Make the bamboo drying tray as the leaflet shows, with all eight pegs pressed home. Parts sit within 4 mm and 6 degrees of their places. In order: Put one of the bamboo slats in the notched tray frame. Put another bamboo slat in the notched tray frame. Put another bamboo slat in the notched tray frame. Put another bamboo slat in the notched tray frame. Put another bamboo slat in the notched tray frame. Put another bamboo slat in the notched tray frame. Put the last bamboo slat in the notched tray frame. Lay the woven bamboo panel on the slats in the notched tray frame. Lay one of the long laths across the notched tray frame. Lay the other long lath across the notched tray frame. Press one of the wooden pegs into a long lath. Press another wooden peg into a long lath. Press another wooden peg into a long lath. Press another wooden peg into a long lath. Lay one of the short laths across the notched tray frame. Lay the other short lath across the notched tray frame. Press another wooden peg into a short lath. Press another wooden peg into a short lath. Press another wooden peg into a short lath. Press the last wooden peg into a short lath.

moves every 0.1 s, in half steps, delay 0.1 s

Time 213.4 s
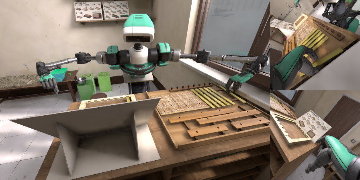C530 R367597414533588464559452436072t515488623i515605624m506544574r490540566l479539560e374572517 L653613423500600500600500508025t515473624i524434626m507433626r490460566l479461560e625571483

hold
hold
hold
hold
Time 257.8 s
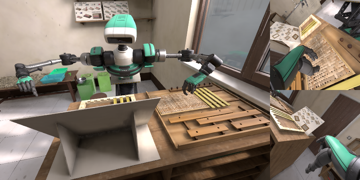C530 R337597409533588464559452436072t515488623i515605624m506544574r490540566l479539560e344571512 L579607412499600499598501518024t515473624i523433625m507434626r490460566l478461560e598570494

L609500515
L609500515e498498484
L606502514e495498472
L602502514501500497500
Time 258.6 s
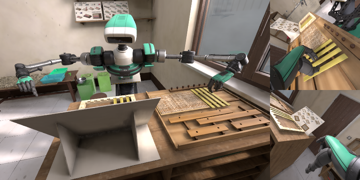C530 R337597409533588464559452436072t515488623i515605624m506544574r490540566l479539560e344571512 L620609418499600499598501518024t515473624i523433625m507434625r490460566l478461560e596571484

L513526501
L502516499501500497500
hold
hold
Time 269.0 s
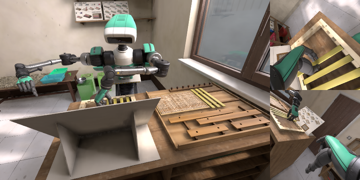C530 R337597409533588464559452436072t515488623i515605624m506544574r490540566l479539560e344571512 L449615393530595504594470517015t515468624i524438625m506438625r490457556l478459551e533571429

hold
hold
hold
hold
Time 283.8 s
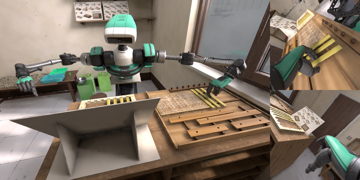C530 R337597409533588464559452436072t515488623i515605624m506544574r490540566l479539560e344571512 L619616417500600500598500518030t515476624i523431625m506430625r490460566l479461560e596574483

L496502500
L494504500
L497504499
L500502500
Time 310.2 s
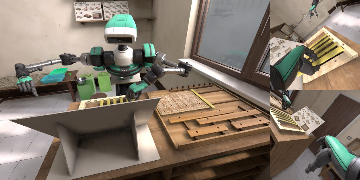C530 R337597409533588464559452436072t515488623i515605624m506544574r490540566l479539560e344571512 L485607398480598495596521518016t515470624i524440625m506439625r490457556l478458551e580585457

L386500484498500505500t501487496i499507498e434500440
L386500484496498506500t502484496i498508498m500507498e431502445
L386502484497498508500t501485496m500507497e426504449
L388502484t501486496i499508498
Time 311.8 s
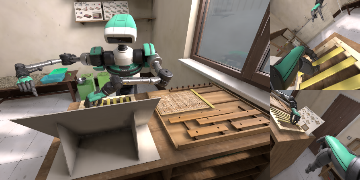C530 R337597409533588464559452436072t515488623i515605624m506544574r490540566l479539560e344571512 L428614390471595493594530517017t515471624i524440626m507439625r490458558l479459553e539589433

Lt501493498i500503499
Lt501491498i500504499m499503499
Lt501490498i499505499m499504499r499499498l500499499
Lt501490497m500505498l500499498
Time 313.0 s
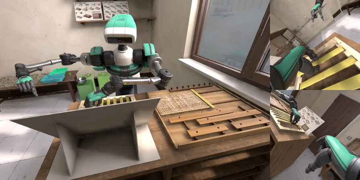C530 R337597409533588464559452436072t515488623i515605624m506544574r490540566l479539560e344571512 L428614390471595492594530517017t516471625i524440626m507439625r490458558l479459553e539589433

Lm500501500r500501502
Lt500497499r500500502l500500502
Lt501495499r500500502
Lt501493498i500503499m500503499
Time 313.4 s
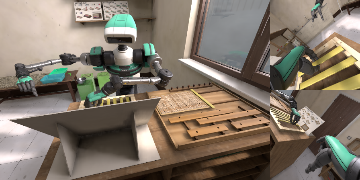C530 R337597409533588464559452436072t515488623i515605624m506544574r490540566l479539560e344571512 L428614390471595492594530517017t515471624i523439626m507439626r490459560l478460555e539589433

Lt501492498i500504499r500500499l500500499
hold
Lt501492498m499504498r499499498l500500498
Lr499499498l500499498
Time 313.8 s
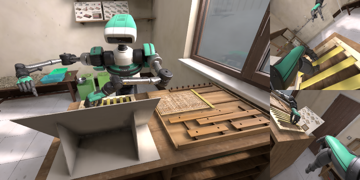C530 R337597409533588464559452436072t515488623i515605624m506544574r490540566l479539560e344571512 L428614390471595492594530517016t516470624i524439626m507439626r490459560l478460554e539589433

Lr500499498
Li499505499
Lt500491498r500500499
Lr500500499l501500499
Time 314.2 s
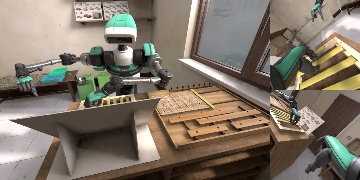C530 R337597409533588464559452436072t515488623i515605624m506544574r490540566l479539560e344571512 L428614390471595492594530517016t516470624i524439626m506439625r490458558l478459552e539589433

Lt500492498
Lt501493498i499504498m500503499
L496502501499498503500t501494499i499503499l500500501
L494504502497496503500m500502500r500500501
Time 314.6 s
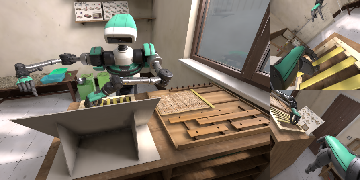C530 R337597409533588464559452436072t515488623i515605624m506544574r490540566l479539560e344571512 L428614390471595492594530517016t515471624i524440626m506439625r490458557l479459552e539589433

L494508502497496503500t501492498i500504499m500503499
L497508503
L500506504t500494499i500504499m500503499
L500502506t500495499i499503499m500502499r500500501l501501501
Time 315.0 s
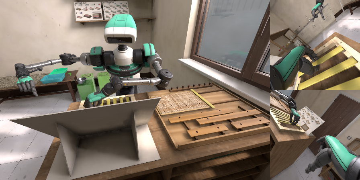C530 R337597409533588464559452436072t515488623i515605624m506544574r490540566l479539560e344571512 L427616390469595490593532519016t516470624i524439626m506439626r490458558l478459553e540590433

L501502504503500501500r500501501
L503504501504502500500t500496499i499502499r500501502l500501502
L506502500t501497499r500501502l500500502
L508500499500500496500
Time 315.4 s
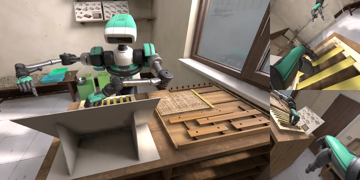C530 R337597409533588464559452436072t515488623i515605624m506544574r490540566l479539560e344571512 L427616391469595492593532519017t515471625i523439626m506439625r490459560l478460554e540591433

L502502499502500482500t501494498
L495506498505500468500t501491498i500504499m500504499r500500499
L491508499507500463500t501488497i499506498m500506498r500499498l500499498
L491508499506500466500t501487497i499507498r500500497
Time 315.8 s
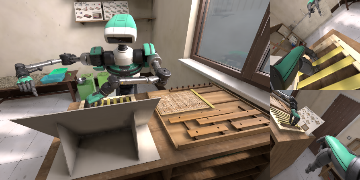C530 R337597409533588464559452436072t515488623i515605624m506544574r490540566l479539560e344571512 L428618390484599495597517519016t515470624i524439626m506439626r490459560l478460555e536587431

L496502500504500477500t501488497r500499497l500499498
Lt501489497l500499498
Lt501490498i499506499r499499498
L500500500t501492498i499505499m499505498
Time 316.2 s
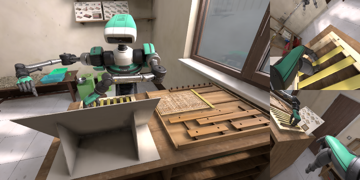C530 R337597409533588464559452436072t515488623i515605624m506544574r490540566l479539560e344571512 L428618390497600497598503520016t515470624i524439626m507439626r490458557l478458552e528581430

Lt501493498i500504499m499504498
Lt501495499i500503499m500503499r500500501l501501500
Lt500496499i500502499m500502499r500500502l501501501
Lr500501503l501501502
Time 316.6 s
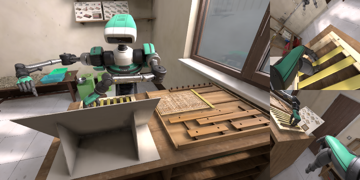C530 R337597409533588464559452436072t515488623i515605624m506544574r490540566l479539560e344571512 L428619390497600497598503520017t516471624i524440626m506439625r490458557l478458552e528581429

Lt500496499r500501503l501501503
Lt500495499
Lt501493498i499503499
Lt501492498m500503499r500500499l500500499
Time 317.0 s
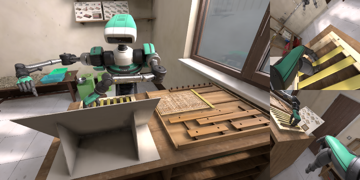C530 R337597409533588464559452436072t515488623i515605624m506544574r490540566l479539560e344571512 L428619390497600497598503520017t515471624i524440626m506439625r490459560l479460555e528582430

Lt501491498i499504499r500499498
Lt501490498i499505499m500505499l500499498
Lm500505498r500499498l500499498
Lt501492498r500499498
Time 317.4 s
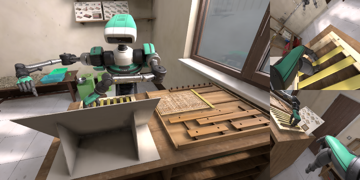C530 R337597409533588464559452436072t515488623i515605624m506544574r490540566l479539560e344571512 L428619390497600497598503520016t515470624i523439626m507439626r490458559l478459553e528582430

Li500504499m500504498
Lt500494499i500503499m499503499
Lt500495499m499502499r500501501l501501501
Lt500496499i500502499r500501503l501501502
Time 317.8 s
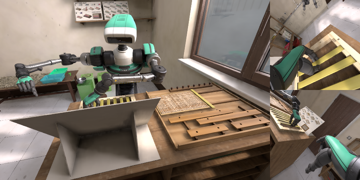C530 R337597409533588464559452436072t515488623i515605624m506544574r490540566l479539560e344571512 L428619390497600497598503520017t515471625i524440626m506439626r490457557l478459552e528582430

Lt500497499r500501503l501501503
Lm500502499r500501503l500501503
Lt500495499r500501503
Lt501492498i499503499m500503499r500500501
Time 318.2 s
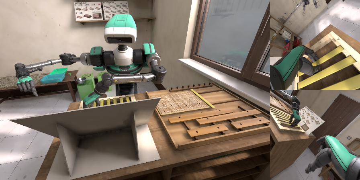C530 R337597409533588464559452436072t515488623i515605624m506544574r490540566l479539560e344571512 L428619390497600497598503520017t515471625i524440625m506439625r490459561l479460555e528582430

Lt501491498i499504499r500499499l500499499
Lt501491498m500504499r500500497l501499498
Lt501491498r500500497l501499498
Ll500499498
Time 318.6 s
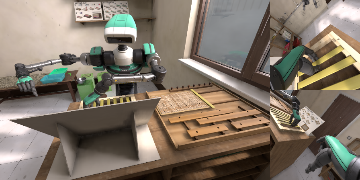C530 R337597409533588464559452436072t515488623i515605624m506544574r490540566l479539560e344571512 L428619390497600497598503520016t515470624i524439626m506439626r490459560l479460554e528582430

Lt500496499i500502499m500502499l500500499
Lt500501500i500500499m500500499r500500501l500500501
Li500499500m500499500
Lt500501500i500498500m500498500
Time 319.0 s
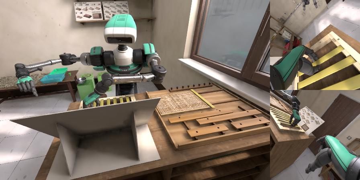C530 R337597409533588464559452436072t515488623i515605624m506544574r490540566l479539560e344571512 L428619390497600497598503520018t515472624i524439625m506439625r490459559l479459554e528582430

Lt500502500i500497500m500497500r500500501
Lt500503500i500497500m500497500
Lt500502500i500496500m500496500r500500502l500501501
Lt500499500l500500502
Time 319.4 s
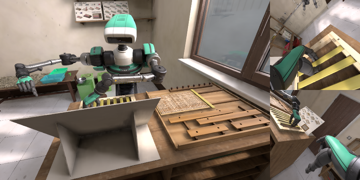C530 R337597409533588464559452436072t515488623i515605624m506544574r490540566l479539560e344571512 L428619390497600497598503520024t515474624i524436625m506435626r490459560l478459554e528581430

L500498500t500499500m500499500r500500502l500500502
L500496500r500500502l500500502
L500484500
L500466500r500500502l500500502
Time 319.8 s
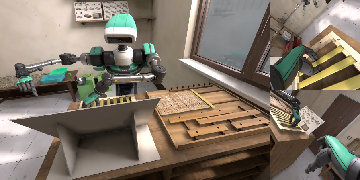C530 R337597409533588464559452436072t515488623i515605624m506544574r490540566l479539560e344571512 L428618390497600497598503520025t515473624i524433625m506433626r490459563l478460557e528581429

L519454503e518474497
L550450508r500500502
L582460513r500501501l501501501
L605478515r500501501
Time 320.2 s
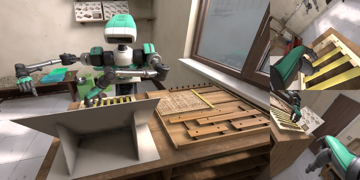C530 R337597409533587464559452436072t515488623i515605624m506544574r490540566l479539560e344571512 L434609391497600497598504520025t515473624i524433625m506433626r490459565l478460559e533577429

L614496516
L615500513e597506535
L615500513504500499500e593502541
L617500514e590504549
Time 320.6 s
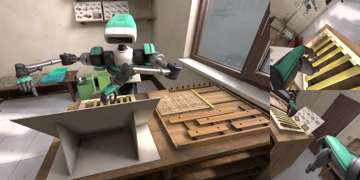C530 R337597409533587464559452436072t515488623i515605624m506544574r490540566l479539560e344571512 L458607394497600496598504520025t515473624i524433625m506433626r490460566l479461559e553579435

L618502516e586506555
L616500517501502497500
L616500517
L615498515
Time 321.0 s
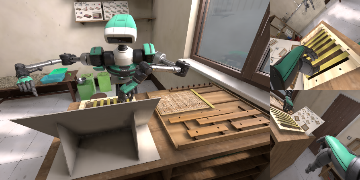C530 R337597409533588464559452436072t515488623i515605624m506544574r490540566l479539560e344571512 L482607398497600497598503519025t515473624i524433625m506433626r490460566l479461559e571580446

L615500515
L615500515504500499500e556490571
L615500515e549486571
L617500514e543486571
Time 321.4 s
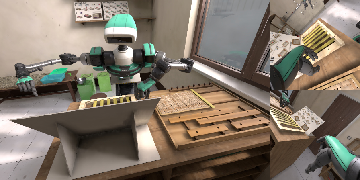C530 R337597409533587464559452436072t515488623i515605624m506544574r490540566l479539560e344571512 L506607401498600498598503519025t515473624i524433625m506433626r490460566l479461559e585579461

L616502517e536486570
L616500517501502497500
L616500517
L615500515
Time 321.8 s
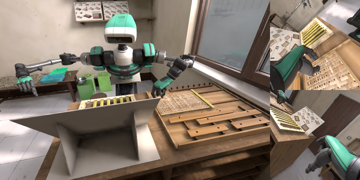C530 R337597409533588464559452436072t515488623i515605624m506544574r490540566l479539560e344571512 L530607404498600498598502519025t515473624i524433625m506433626r490460566l479461559e593576476

L615500515
L615500515502500499500
L615500515
L615500513
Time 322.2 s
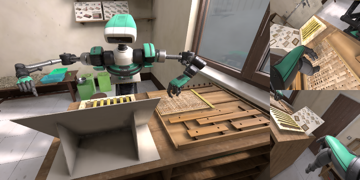C530 R337597409533588464559452436072t515488623i515605624m506544574r490540566l479539560e344571512 L555607407498600499598502519025t515473624i524433625m506433626r490460566l479461559e597573488

L613500514501500497500
L613500514
L610500513
L608500513503500497500
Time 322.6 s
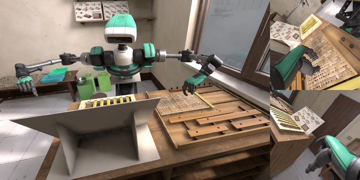C530 R337597409533588464559452436072t515488623i515605624m506544574r490540566l479539560e344571512 L579607410499600499598501519025t515473624i524433625m506433626r490460566l479461559e597571493

L595506512
L576516509
L550526506
L523530504
